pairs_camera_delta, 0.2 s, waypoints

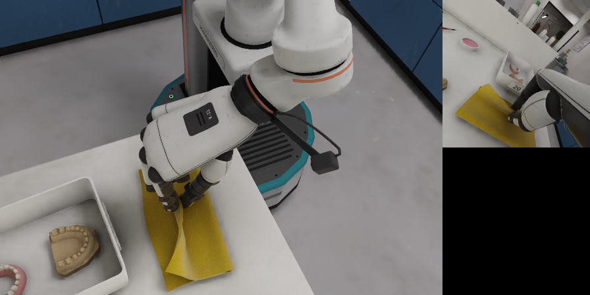R -67 79 610, -21 59 78, -93 12 -34, 0, tips 21 53 178, 24 73 178, 9 64 89, -14 61 80, -31 60 72. Camera 600, 4 -56 -83

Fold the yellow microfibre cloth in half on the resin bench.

position x=-1 y=+0 z=-2 rotation rx=+0.3 ry=+0.3 rz=-0.2 thumb thumb_x=+1 thumb_y=+16 thumb_z=-5 index index_x=+2 index_y=-13 index_z=-4 middle middle_x=+0 middle_y=+0 middle_z=+0 ring ring_x=+0 ring_y=+0 ring_z=+0 little little_x=+1 little_y=-1 little_z=+0
